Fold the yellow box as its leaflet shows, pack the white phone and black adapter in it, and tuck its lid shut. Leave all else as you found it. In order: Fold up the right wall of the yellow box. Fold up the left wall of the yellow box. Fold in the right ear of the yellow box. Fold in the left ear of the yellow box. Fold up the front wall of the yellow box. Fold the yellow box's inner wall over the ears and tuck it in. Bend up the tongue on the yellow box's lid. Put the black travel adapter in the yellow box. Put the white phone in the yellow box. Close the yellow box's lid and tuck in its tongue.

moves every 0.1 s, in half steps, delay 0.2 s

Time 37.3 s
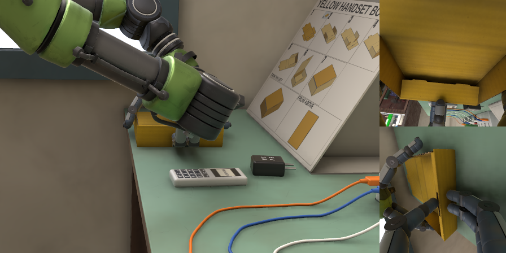C514 R499562495490564576509577437013t500485646i512515647m488514647e439493415 L496566512505587450599502513126t500594633i512409635m488410636e396494515

R494506508452500494500m500499500
R496510507452502494500
R496512507452502494500t500505499i500498499
R496512507452502494500 Lt500497502
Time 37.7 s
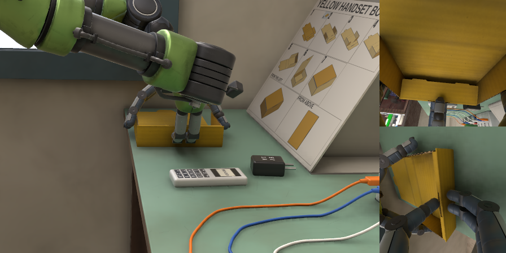C514 R499562496492579560511561421011t500487645i512515647m488515647e434493414 L496566512505587450599502513126t500592634i512409635m488413637e396494515

R496512507452500494500t500505499 Lt500498502i500504503m500499500
R496510507452500494500t500504499 Lt500499501
R498510507452500494500 Li500503502m500498499
R498508507452500494500 Lt500499501
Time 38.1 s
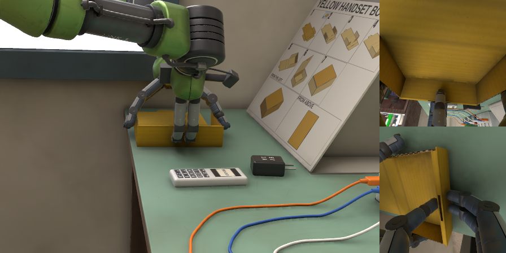C514 R498564497495594535512535407011t500487645i512514646m488515647e434493416 L496566512505587450599502513126t500592634i512409635m488413638e396494515

R497508505454500493500t500503499m500498499
R497508503467500495500i500498500
Lt500498501i500502502
Rt500502499m500497499
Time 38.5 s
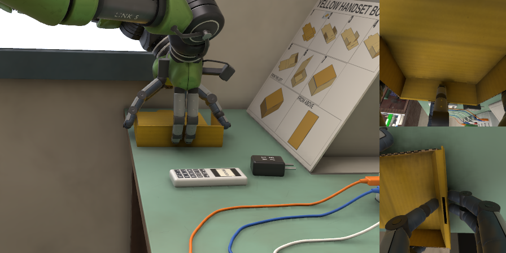C514 R498565498499600507513507401011t500487645i512515646m488515647e437492422 L496566512505587450599502513126t500594633i512409635m488411637e396494515

Ri500496499 Li500503502
Rt500502500m500496499
Ri500496499
R498504494t500508497i500492497m500492497 Li500503502
Rt500515493i500487495m500488495
